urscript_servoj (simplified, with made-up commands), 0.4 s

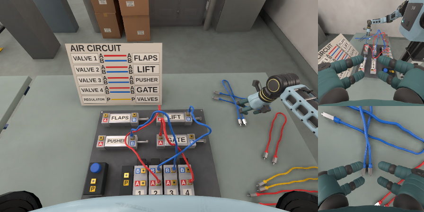R joints 25 57 -33 85 60 -77 99, 484 -416 878, 11 0 -99, 7 -100 1, 26, tips 19 -21 109, 19 21 109, -19 21 109, -19 -21 109. L joints -18 69 44 86 142 -110 17, 346 417 1222, 9 -94 -34, -99 -10 1, 25, tips 19 21 109, 19 -21 109, -19 -21 109, -19 21 109. Torso joints 793. Base. Head 0 57. Camera 122 1 1479, 54 0 -84, 0 -100 0
right: servoj([0.4290, 0.9992, -0.5731, 1.4795, 1.0391, -1.3499, 1.7253])
right: rq_move(196)
right: set_thumb([0.019, -0.021, 0.109])
right: set_index([0.019, 0.021, 0.109])
right: set_middle([-0.019, 0.021, 0.109])
right: set_ring([-0.019, -0.021, 0.109])
left: servoj([-0.3201, 1.1962, 0.7747, 1.4969, 2.4794, -1.9231, 0.2924])
left: rq_move(197)
left: set_thumb([0.019, 0.021, 0.109])
left: set_index([0.019, -0.021, 0.109])
left: set_middle([-0.019, -0.021, 0.109])
left: set_ring([-0.019, 0.021, 0.109])
set_torso([0.793])
set_base([0.000, 0.000, 0.0000])
set_head([0.0000, 0.9966])

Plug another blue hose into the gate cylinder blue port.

right: servoj([0.4572, 0.9076, -0.6095, 1.3043, 1.0012, -1.2934, 1.6407])
right: set_thumb([0.019, -0.021, 0.110])
set_base([0.000, 0.000, -0.0001])
set_head([-0.0022, 0.9956])
